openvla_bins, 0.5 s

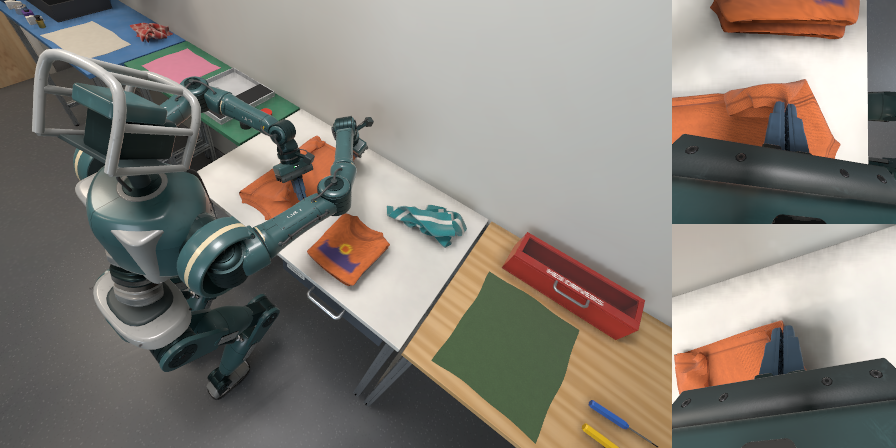R 72 -264 1256, 21 19 96, 76 59 -28, 2. L -110 -89 1078, 22 85 48, -79 44 -43, 2. Base. Camera 1690, 9 -60 -80

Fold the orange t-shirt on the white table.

116 118 126 131 124 127 0 102 104 130 131 132 139 0 128 128 128
